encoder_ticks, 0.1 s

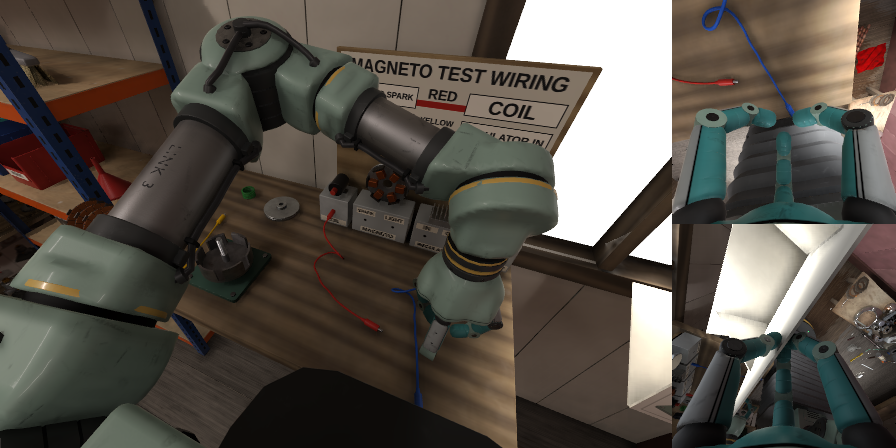R joints 157 64 -134 80 -128 148 -49, 389 -524 322, 0 0 -100, -100 2 0, 0, tips 0 -11 146, 4 2 146, -5 2 145. L joints 112 10 -99 118 -98 88 4, 340 -31 124, -1 -3 -100, 26 -97 2, 22, tips 0 19 133, 16 -9 133, -16 -10 133. Torso joints 305. Base. Head 23 42. Camera 103 29 507, 69 29 -67, 38 -92 0
3829,2776,523,2956,589,3727,1488,0,0,-11,146,4,2,146,-5,2,145,3322,2156,924,3392,928,3051,2094,22,0,19,133,16,-9,133,-16,-10,133,305,0,0,2048,2305,2522

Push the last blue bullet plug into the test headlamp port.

3829,2776,524,2956,589,3726,1488,34,0,15,129,-27,-16,116,26,-15,116,3312,2122,906,3468,896,3015,1924,22,0,19,132,17,-9,133,-17,-10,133,305,0,0,2048,2304,2522
